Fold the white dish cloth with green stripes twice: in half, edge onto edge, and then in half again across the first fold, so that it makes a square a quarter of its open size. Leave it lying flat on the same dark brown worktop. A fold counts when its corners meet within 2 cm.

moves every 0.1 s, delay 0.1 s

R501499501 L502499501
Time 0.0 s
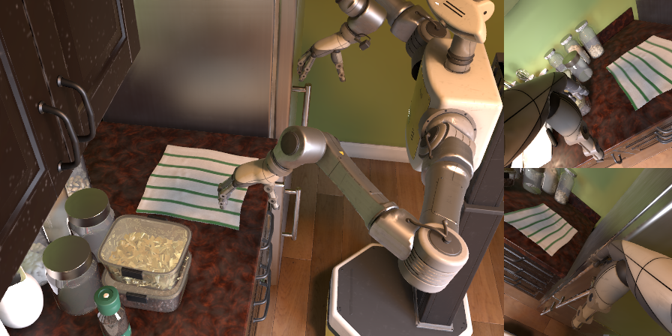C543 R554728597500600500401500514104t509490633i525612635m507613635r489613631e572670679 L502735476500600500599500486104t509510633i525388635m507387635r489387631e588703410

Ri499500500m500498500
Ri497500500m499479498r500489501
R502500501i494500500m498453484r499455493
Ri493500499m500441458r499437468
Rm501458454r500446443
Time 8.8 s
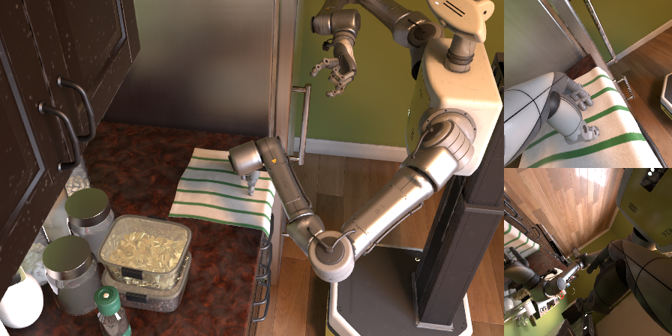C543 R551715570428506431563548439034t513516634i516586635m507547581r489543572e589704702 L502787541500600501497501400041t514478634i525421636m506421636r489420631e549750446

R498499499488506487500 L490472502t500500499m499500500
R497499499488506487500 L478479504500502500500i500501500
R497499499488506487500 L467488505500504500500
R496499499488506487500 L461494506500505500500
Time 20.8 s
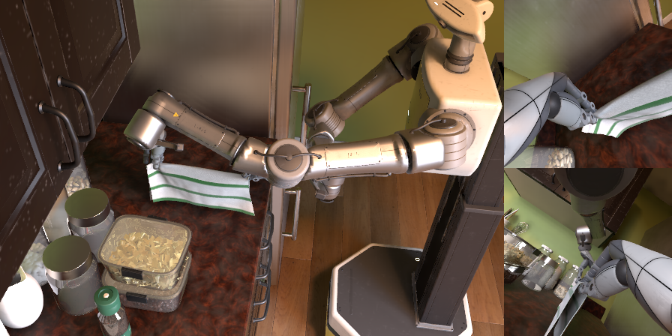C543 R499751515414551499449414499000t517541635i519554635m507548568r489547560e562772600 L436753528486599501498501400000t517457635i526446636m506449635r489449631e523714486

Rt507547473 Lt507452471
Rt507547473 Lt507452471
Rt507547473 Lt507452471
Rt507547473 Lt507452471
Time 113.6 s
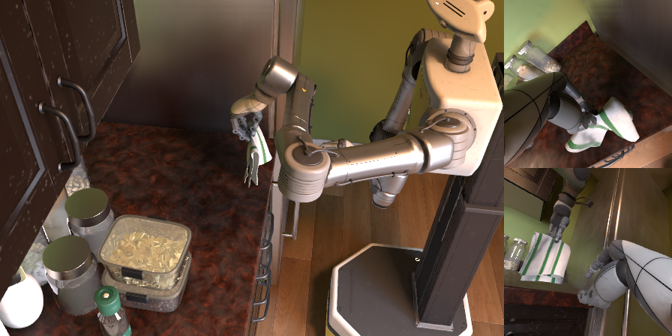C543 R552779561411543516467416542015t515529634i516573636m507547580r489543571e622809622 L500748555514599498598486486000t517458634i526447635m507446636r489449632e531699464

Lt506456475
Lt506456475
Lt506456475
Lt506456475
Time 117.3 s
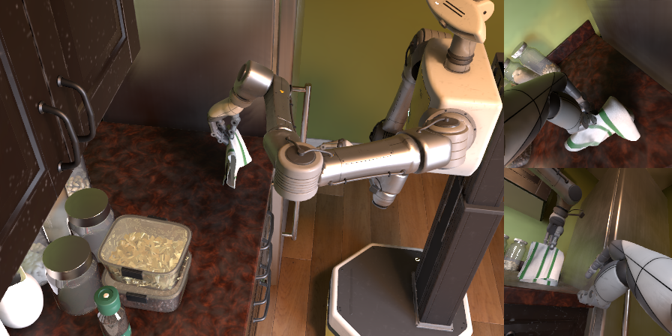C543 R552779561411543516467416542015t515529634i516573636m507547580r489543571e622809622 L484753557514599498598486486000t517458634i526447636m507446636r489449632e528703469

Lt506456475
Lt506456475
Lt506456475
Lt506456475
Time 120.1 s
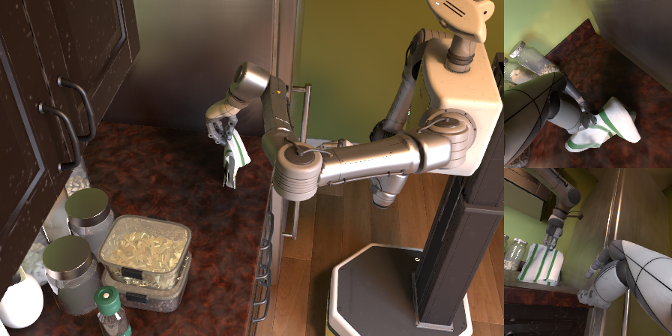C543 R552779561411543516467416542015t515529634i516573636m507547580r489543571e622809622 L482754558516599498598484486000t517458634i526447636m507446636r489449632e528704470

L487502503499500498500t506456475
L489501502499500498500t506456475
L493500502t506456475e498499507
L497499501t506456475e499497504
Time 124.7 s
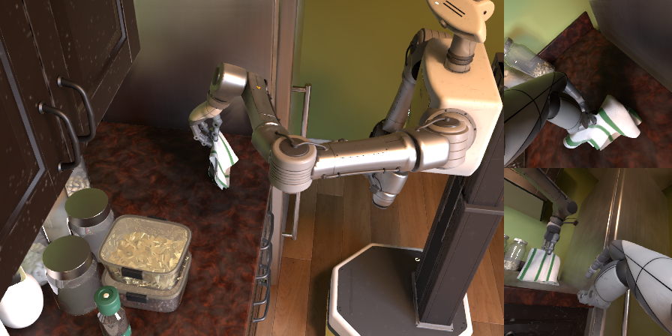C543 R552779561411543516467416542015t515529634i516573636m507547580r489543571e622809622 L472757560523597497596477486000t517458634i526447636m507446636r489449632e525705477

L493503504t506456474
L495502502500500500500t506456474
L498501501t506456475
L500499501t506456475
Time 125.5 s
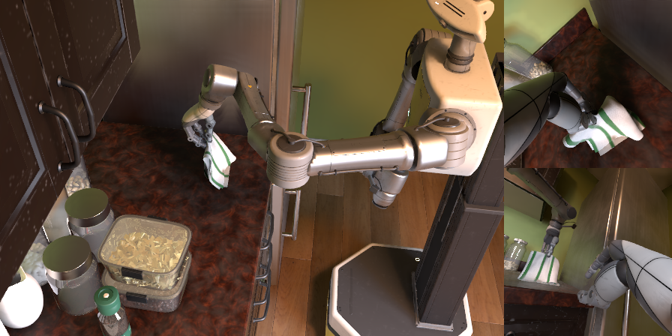C543 R552779561411543516467416542015t515529634i516573636m507547580r489543571e622809622 L468759561525597497596474486000t517458634i526447636m507446636r489449632e524706481

Lt506456475
Lt506456475
Lt506456475
Lt506456475
L499501501500500499500t506456474
L495505501500500498500t506456474
L490511502499500496500t506456475
L485516503499500495500t506456475
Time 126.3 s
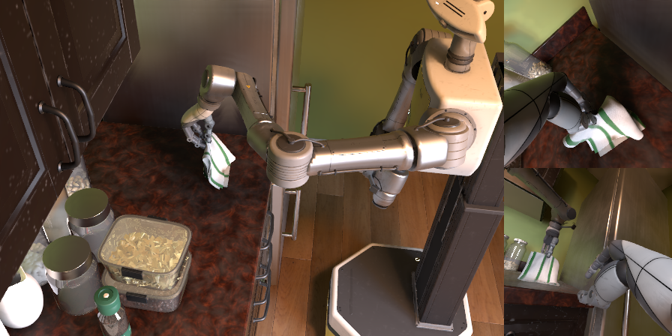C543 R552779561411543516467416542015t515529634i516573636m507547580r489543571e622809622 L467760561527596497595473486000t517458634i526447636m507446636r489449632e524707482

L483518504499500495500t506456475
L483518504499500495500t506456475
L485518503499500495500t506456474
L486520503499500495500t506456474
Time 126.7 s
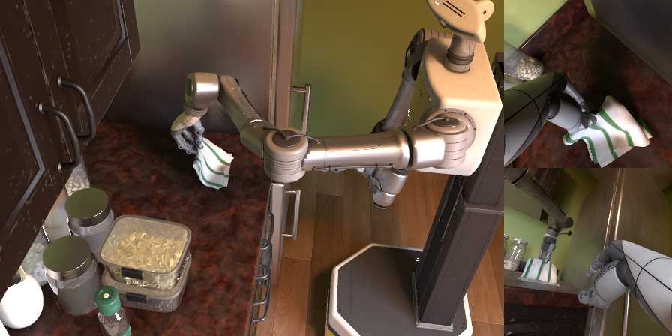C543 R552779561411543516467416542015t515529634i516573636m507547580r489543571e622809622 L459768562535593495592464486000t517458634i526447636m507446636r489449632e523711492

L487521502499500495500t506456475
L488521502499500496500t506456475
L490519502499499497500t506457475
L493517501499499498500t506457474
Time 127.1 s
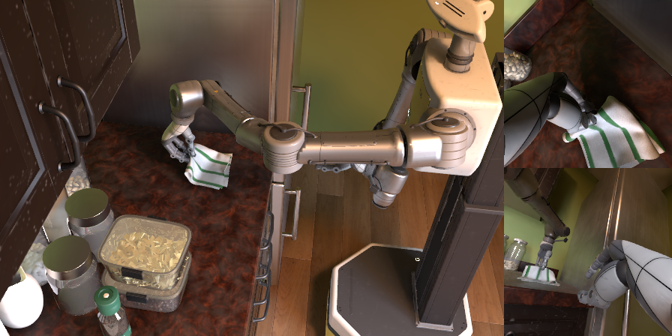C543 R552779561411543516467416542015t515529634i516573636m507547580r489543571e622809622 L454777563543590494589456486000t517458634i526446636m507446636r489449632e522716504

L496513501499500499500t506457475
L498509501500500499500t506457475
L499505500t506457475
Lt506457475
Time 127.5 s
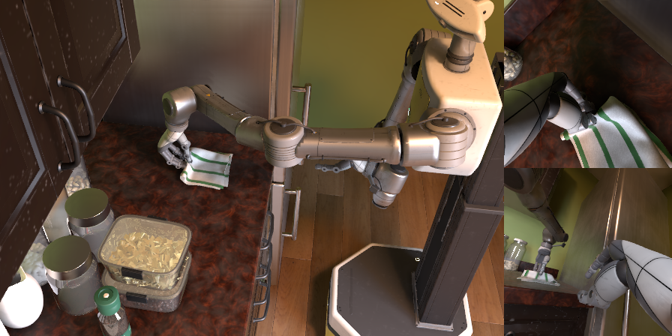C543 R552779561411543516467416542015t515529634i516573636m507547580r489543571e622809622 L451783564546589494588453487000t517458634i526446636m507446636r489449632e523719513

Lt506457475
Lt506457475
Lt506457475
Lt506457475
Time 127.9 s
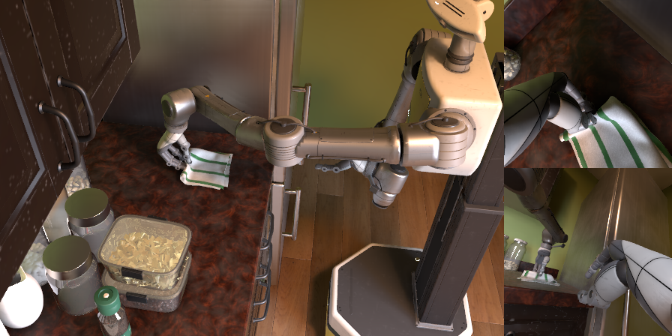C543 R552779561411543516467416542015t515529634i516573636m507547580r489543571e622809622 L450784564546588494588453487000t517458634i526447636m507446636r489449632e523720513

Lt506457475
L502498499t506457475
Lt506456475
Lt506457475
Lt506457475
Lt506457475
Lt506457475
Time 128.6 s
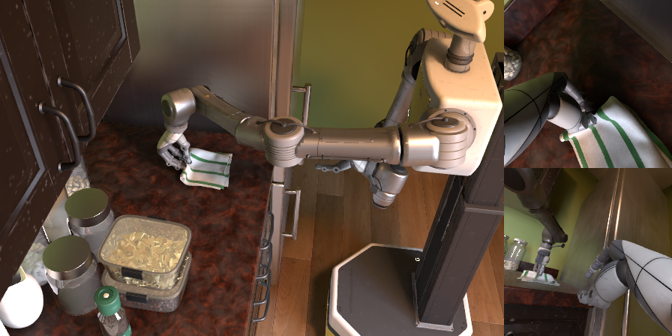C543 R552779561411543516467416542015t515529634i516573636m507547580r489543571e622809622 L450784563546588494588453487000t517458634i526447636m507446636r489449632e523720513

Lt506456475
Lt506456475
Lt506457475
Lt506457474
Lt505461478i492523488m499513492r500498500
L501498500500500502500t501482491i497506496m500500496r500491500
L500497500500500503500t498507499i500487500m501482501r500481500
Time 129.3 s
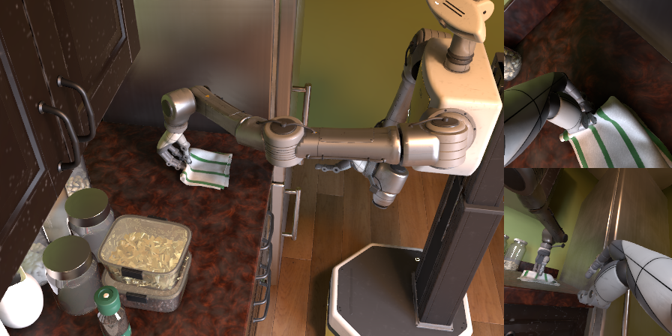C543 R552779561411543516467416542015t515529634i516573636m507547580r489543571e622809622 L450784563546588494588453487000t517458634i526446636m505446636r489449632e523720513

L500497499500500503500t497518501i499481501m503479501r500479500
L500496500500500503500t496521502i499479499m502481500
L500496501501500503500t498514501i498488499m500492498r500492500
L500495500501500503500t499504500i499497499m500498499
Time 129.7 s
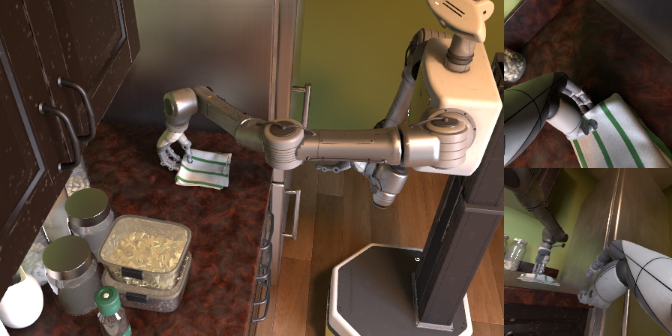C543 R552779561411543516467416542015t515529634i516573636m507547580r489543571e622809622 L449783563542590494590457487027t515470634i526428636m507427636r489428631e523719510

L500494500500500503500e499496499
L501490500500500504500t500499500e499494494
L502484500501500506500e498493486
L505478498502500508500e499490474
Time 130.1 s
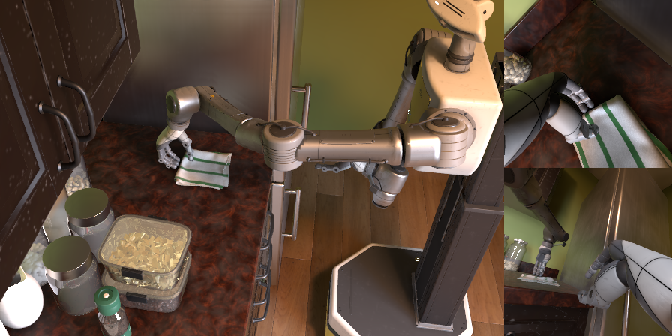C543 R552779561411543516467416542015t515529634i516573636m507547580r489543571e622809622 L449782564539592495591461487034t514475634i525425635m507425635r489425631e523717507

L509472497502500511500
L515473493501497511500
L522480488501490510500
L527488485500486509500
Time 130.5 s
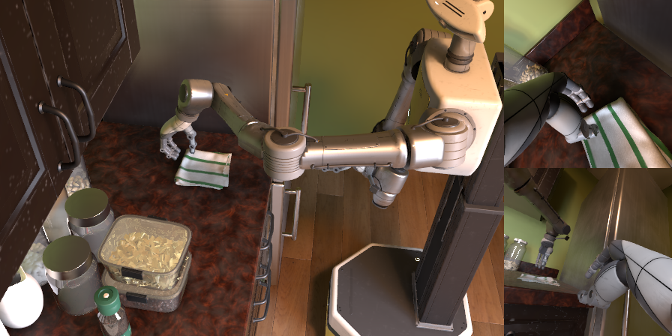C543 R552779561411543516467416542015t515529634i516573636m507547580r489543571e622809622 L450772563525597496596475487033t515474634i525425635m507425635r489425631e523712492

L530492484500485508500
L530493484499486507500
L530493484499486506500e504495480
L528493485499487506500
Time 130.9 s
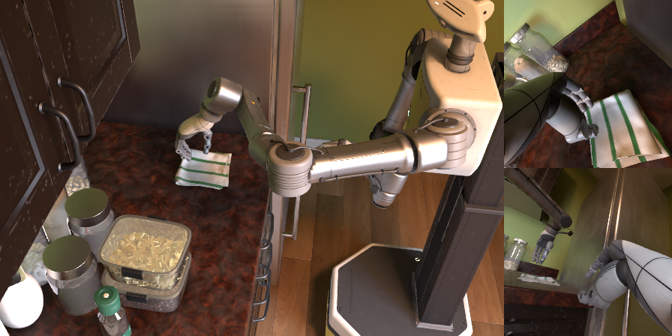C543 R552779561411543516467416542015t515529634i516573636m507547580r489543571e622809622 L462767556510600500599490509033t515474634i525425635m507425635r489425631e525711478

L524494487499489505500
L519496491499491503500
L514497493499493502500
L509498496499496501500
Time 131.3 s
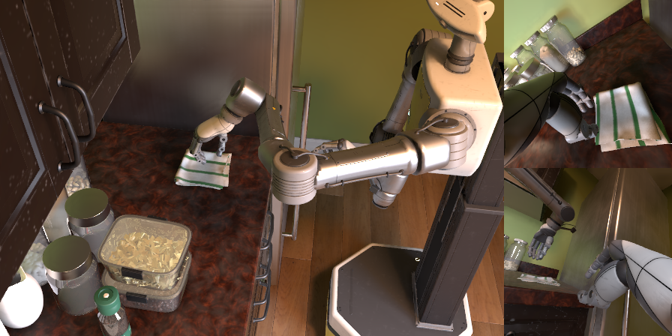C543 R552779561411543516467416542015t515529634i516573636m507547580r489543571e622809622 L472764550501600501597499525033t515474634i525425635m507425635r489425631e527710472

L505499499
hold
hold
hold
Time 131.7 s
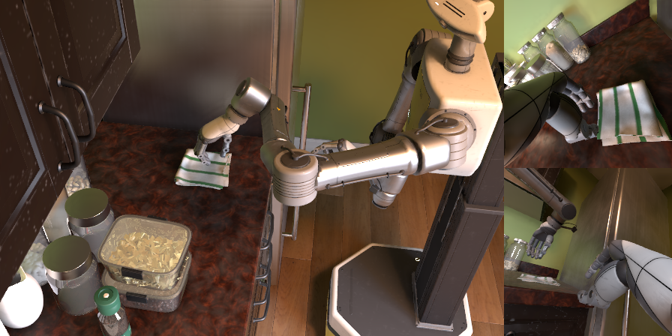C543 R552779561411543516467416542015t515529634i516573636m507547580r489543571e622809622 L474764549500600500596500529033t515474634i525425635m507425635r489425631e527710471

hold
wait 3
L503504500499500504500
L505510498498500508500
L507517495496500512500
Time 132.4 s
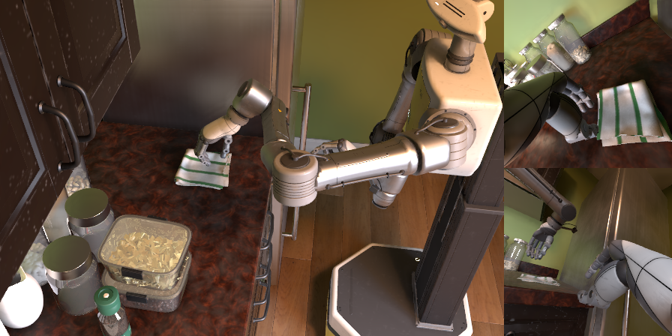C543 R552779561411543516467416542015t515529634i516573636m507547580r489543571e622809622 L475765549496600499596504528033t515474634i525425635m507425635r489425631e527710471

L508521493495500514500
L509523493495500516500e501519500
L509523494496500516500e501519502
L508522495497500513500e501519503
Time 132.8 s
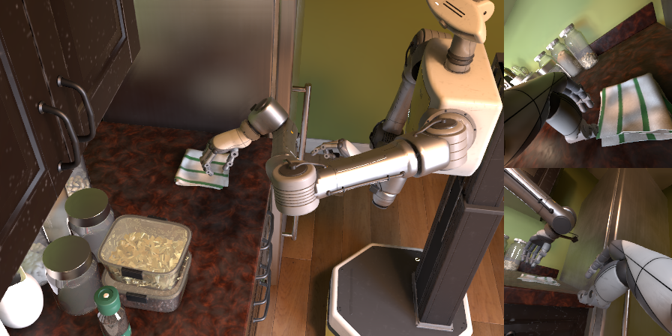C543 R552779561411543516467416542015t515529634i516573636m507547580r489543571e622809622 L477774546476597492593526527033t515474634i525425635m507425635r489425631e528717470

L506520496498500510500e501518504
L504518498498500505500
L502515500
L501512500
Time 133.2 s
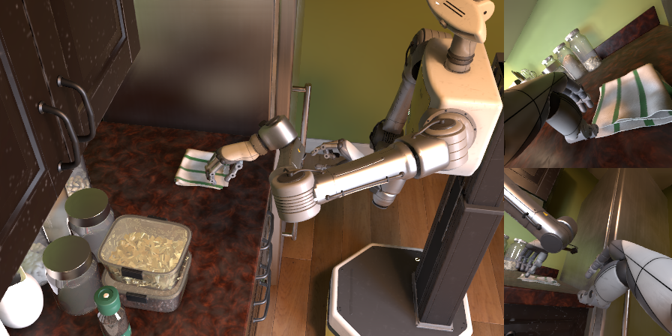C543 R552779561411543516467416542015t515529634i516573636m507547580r489543571e622809622 L478782544464593489589537526033t515474634i525425635m507425635r489425631e528724470

L501507500
L501503500
hold
hold
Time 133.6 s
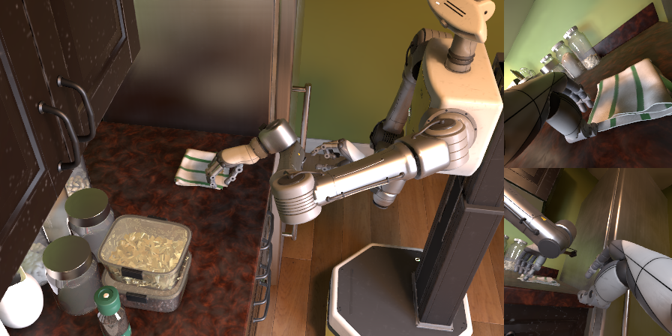C543 R552779561411543516467416542015t515529634i516573636m507547580r489543571e622809622 L478785544465593489589537526031t515472633i525425635m507425635r489425631e529726471

L499502500t499503501
L497502499
L496502499
L496502499t499504501
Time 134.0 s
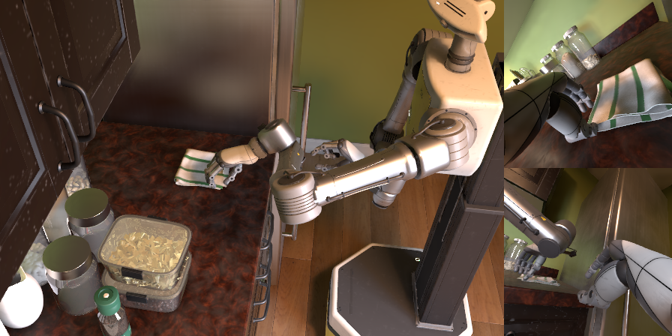C543 R552779561411543516467416542015t515529634i516573636m507547580r489543571e622809622 L478785544465593489589537526031t515472634i525425635m507425635r489425631e529726471

L496502498
L496502498t499505501
L497503498
L497503498
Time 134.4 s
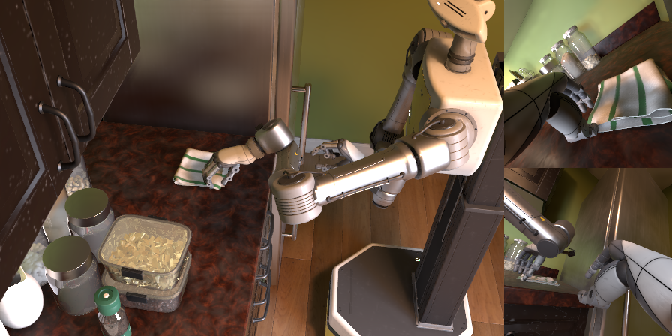C543 R552779561411543516467416542015t515529634i516573636m507547580r489543571e622809622 L476785544465593489589537526032t515473634i525425635m507425635r489425631e529726470

hold
L499503499
Lt499504501
hold
Lt499504501
L502503500
L504503500
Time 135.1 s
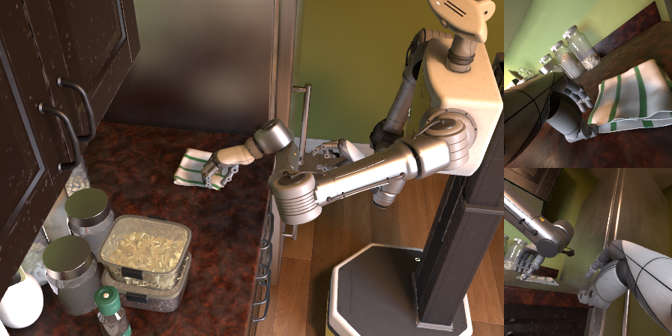C543 R552779561411543516467416542015t515529634i516573636m507547580r489543571e622809622 L475785543465593489589537526032t515473634i525425635m507425635r489425631e529726470

L505503501t499505501
L506502501
L507502501t499508501
L506502502e499500503
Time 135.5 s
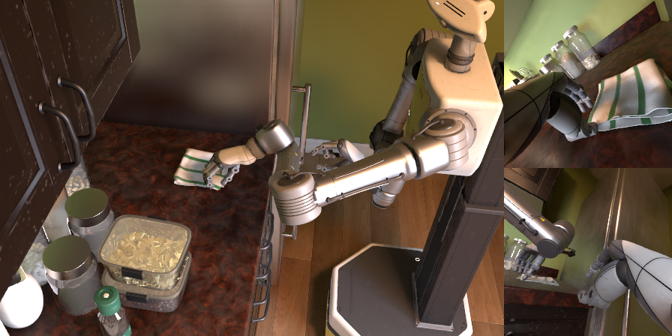C543 R552779561411543516467416542015t515529634i516573636m507547580r489543571e622809622 L477785543465593489589537526029t515471634i525425635m507425635r489425631e529726470

L504502501t498509501
L502502501500500500500t498510501
Lt498511501
hold
Lt498511501
